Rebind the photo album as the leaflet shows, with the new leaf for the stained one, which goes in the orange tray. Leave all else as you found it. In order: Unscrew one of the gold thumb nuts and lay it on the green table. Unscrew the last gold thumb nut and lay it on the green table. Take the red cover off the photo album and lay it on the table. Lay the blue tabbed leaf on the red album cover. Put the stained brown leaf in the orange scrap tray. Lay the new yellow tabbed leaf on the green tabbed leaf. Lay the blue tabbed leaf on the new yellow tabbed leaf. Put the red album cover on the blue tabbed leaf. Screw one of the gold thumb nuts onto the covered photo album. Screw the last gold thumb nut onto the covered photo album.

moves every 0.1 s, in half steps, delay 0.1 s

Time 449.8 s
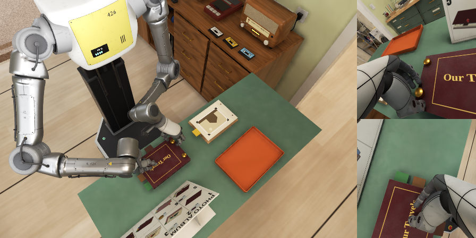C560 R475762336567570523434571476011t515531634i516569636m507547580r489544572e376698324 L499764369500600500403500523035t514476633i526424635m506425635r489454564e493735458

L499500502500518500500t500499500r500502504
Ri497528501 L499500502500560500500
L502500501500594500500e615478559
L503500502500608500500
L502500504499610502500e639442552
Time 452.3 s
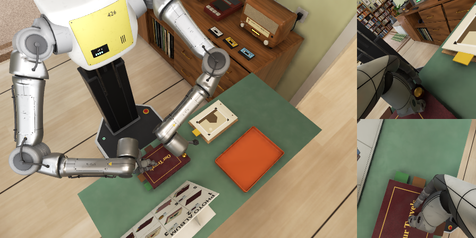C560 R475762336567570523434571477010t515531634i516569636m507547580r489544572e376698324 L499764369499600499529500404036t514475634i526423636m506424635r489457571e539670407

Ri497527501 L499498502
hold
Lt500499500i500502500m500501500
Ri496528500 Lt501496500i500506500m500504500
hold
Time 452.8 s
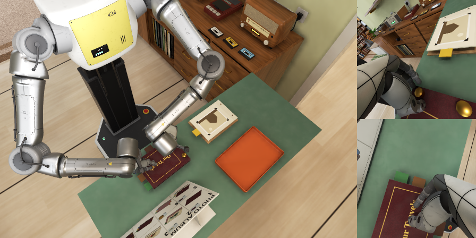C560 R475762337567570523434571477010t515531634i516569636m507547580r489544572e376698324 L499764369499600500491500400036t514475634i526424636m506424635r489457571e535668403

Ri496528501 Lt501496500i500506499m500504500
Lt500497501i500506500m500504501
Lt500497500m500504500
Lt501496500i500504500m500505500
Lt501495500i500506500m500505500
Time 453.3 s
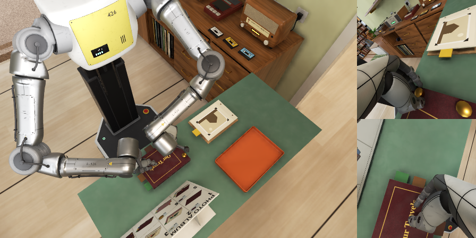C560 R476762337567570523434571477011t515531634i516570635m507547580r489544572e376698324 L499764369500600500491500400022t515470634i526433636m506430636r489457571e535668403

Lm500505500
Lt500501500i499500500m500505500
Lt500496499i499504499m500501499
Lt501490497i499506498m500503498r500500499
Lt501487497i499508498m500504498r500500497
Lt501488497
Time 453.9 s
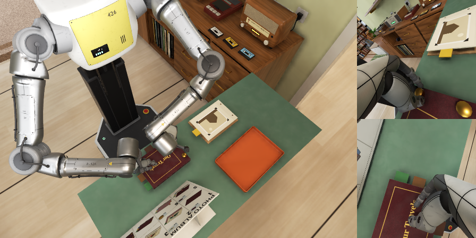C560 R476762337567570523434571476011t515531634i516570635m507547580r489544572e376698324 L499764369500600500491500400015t516467634i526436636m506435635r489457570e535668403

Ri497526502 L500498500500494500500t501489497r500500497
L500500500500456500500t501489497m500504498r500500497
L501500503500414500500t501489497r500500497
L501500503500394500500t501489497i498508497m500505498r500500497e546512549
L502500501499390502500t501487497i498508497m500505498r500499497
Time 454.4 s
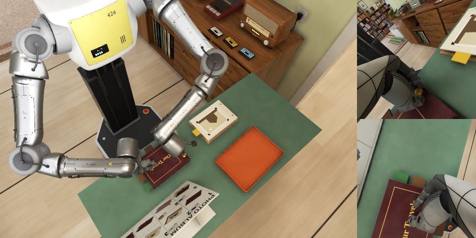C560 R475762336567570523434571477010t515531634i516569636m507547580r489544572e376698324 L499764369500600500534500406014t516466634i526436636m507435635r489457565e539670407

L501498503499390502500t501486496i498509497m500506498r500499497
L501500503499390502500t501485496m500506497e561506581
L502500501499390502500t501485495r500499498
Ri496527501 L502500501499392502500t501485495
L502500501497398501500t501486496r500499499e544492577
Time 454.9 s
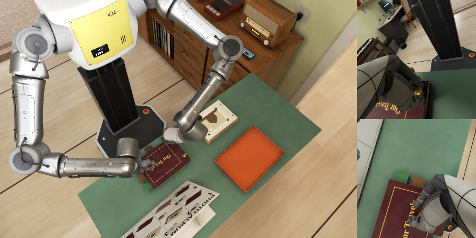C560 R475762337567570523434571477011t515531634i516569636m507547580r489544572e376698324 L499764369501600501598499482014t516465634i527437636m507435635r489455561e555672426

L502500501497404501500t501486496r500498499
L501500503499408502500t501487496e523540594
L498500503498410503500t501487496
L498500503496408502500t501487496e474624623
L496500502496400499500t501486496
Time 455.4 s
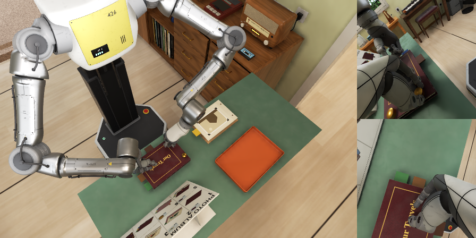C560 R475762336567570523434571477011t515531634i516569636m507547580r489544572e376698324 L499764369500600502576499565014t516465634i527436636m507435635r489453560e562679450

Ri496528500 L496500502497392498500t501486496
L497500501497390498500t501486496
L499500502497388498500t501486496
L499500502498388496500t501486496e364610514
L497500501499390497500t501486496
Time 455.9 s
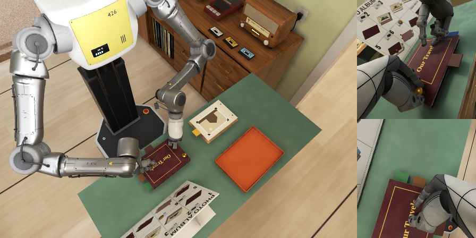C560 R476762337567570523434571476011t515531634i516570635m507547580r489544572e376698324 L499764369499600501495499600014t516465634i527436636m507435635r489453560e537716473

Ri496527501 L498500499499390497500t501487496m499506498
L497500501501390496500t501486496e364552443
L497500501501390496500t501486496e385530428
Ri496526502 L499500502502402497500t501486496
L499498502502444497500t501486496
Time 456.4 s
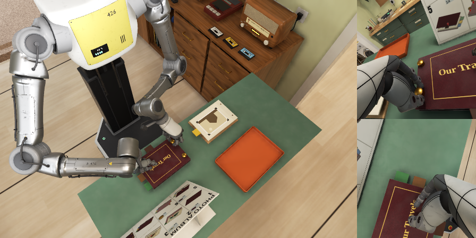C560 R476762337567570523434571476011t515531634i516570635m507547580r489544572e376698324 L499764369499600499408499538013t516466634i527437636m506436635r489453560e502734463

Lt501485496m500504499
L499500502t501486496
Lt501486496
Ri497527501 Lt501486496i497510496m500505498
Lt501488497i498509497
Lt500494499i499504499m500502499
